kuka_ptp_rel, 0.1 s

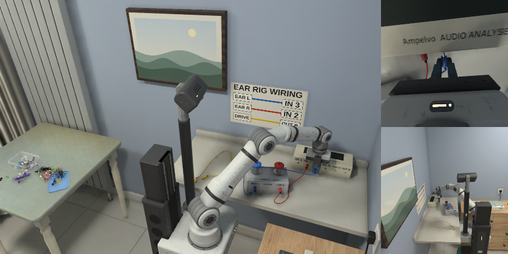R joints -50 42 68 0 70 -39, 485 501 45, 0 0 -100, 100 -2 0, 13. Torso joints 368. Base. Camera 467 -901 1144, -37 76 -53, 91 40 -6

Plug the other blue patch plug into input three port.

PTP_REL {A1 -0.05, A2 0.12, A3 -0.21, A4 0.00, A5 0.09, A6 0.05}
GRIP(0.0)
